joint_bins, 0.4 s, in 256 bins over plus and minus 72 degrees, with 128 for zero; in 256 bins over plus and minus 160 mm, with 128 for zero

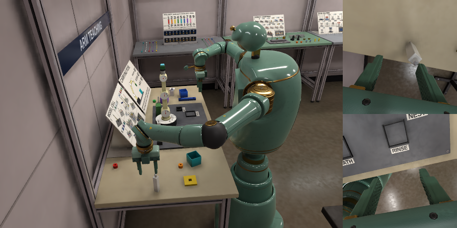R joints 101 75 -93 135 -123 110 13, 333 -299 1056, 1 0 -100, 20 -98 0, 63. L joints 95 60 -102 83 120 -93 -27, 506 408 974, -1 -1 -100, -98 -20 1, 56. Torso joints 369. Base. Camera 240 1206 1727, 16 -85 -50, -99 -16 -5

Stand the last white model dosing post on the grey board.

128 128 128 128 128 128 128 145 127 129 129 131 127 127 120 129 128 128 128 128
